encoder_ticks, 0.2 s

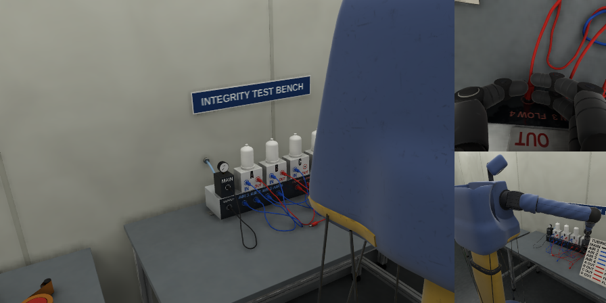R joints 67 62 -94 80 -61 -8 22, 737 -606 48, 6 0 -100, 9 100 1, 4, tips 0 -15 159, 15 10 159, -15 13 160. Torso joints 933. Base. Camera -361 719 799, 79 -52 -32, -57 -82 -6
2813,2748,974,2959,1358,1960,2300,4,0,-15,159,15,10,159,-15,13,160,933,0,0,2048

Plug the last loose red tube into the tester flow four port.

2812,2747,977,2952,1369,1959,2295,0,0,3,146,15,-4,151,-15,-4,151,933,0,0,2048
